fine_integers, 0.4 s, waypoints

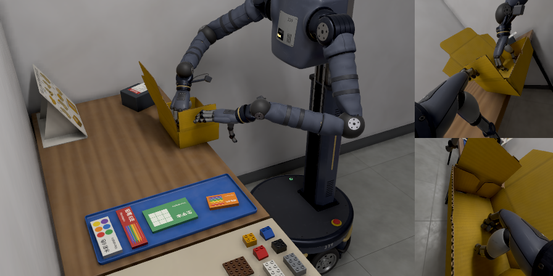R 523 -106 817, 0 0 -100, 58 81 0, 40, tips 15 19 124, 21 75 125, 4 74 125, -12 74 121, -27 77 109. L 484 109 879, 30 -32 -90, -62 65 -44, 96, tips 15 33 110, 21 -124 111, 4 -127 112, -13 -128 108, -30 -122 87. Base. Camera 1060 1442 1733, -32 -79 -52, -91 40 -5
52332,-10599,81736,-9572,-29921,-39,3996,1503,1936,12414,2103,7450,12527,404,7413,12519,-1235,7449,12146,-2698,7704,10878,48396,10916,87918,-10815,27019,-6193,9600,1529,3332,10975,2053,-12423,11126,441,-12672,11185,-1286,-12753,10778,-2968,-12192,8725,0,0,0

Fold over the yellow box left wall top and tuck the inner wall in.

52215,-10741,80866,-9496,-29915,80,3885,1514,2068,12405,2106,7475,12534,406,7602,12518,-1238,7457,12145,-2806,7634,10906,51302,7102,91166,-7457,28291,-7286,9600,1534,2174,11783,2146,-10697,12358,444,-10562,12529,-1285,-10663,12125,-2829,-10401,10262,-1,-2,-1
